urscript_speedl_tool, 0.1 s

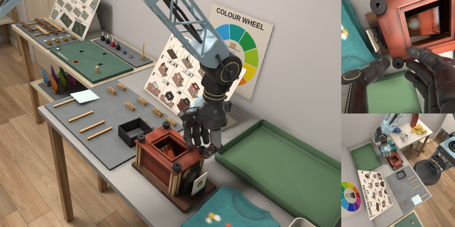R 159 620 694, 0 100 0, -41 0 91, 32, tips 0 -29 176, 30 26 178, 0 27 178, -30 26 178. Camera 768, 6 59 81, 100 -10 0

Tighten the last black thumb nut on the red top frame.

speedl(in_tool([0.000, 0.000, 0.000, -0.03, 0.00, -1.83]), a=5)
rq_move(201)
set_thumb([0.000, 0.000, 0.000])
set_index([0.000, 0.000, 0.000])
set_middle([0.000, 0.000, 0.000])
set_ring([0.000, 0.000, 0.000])
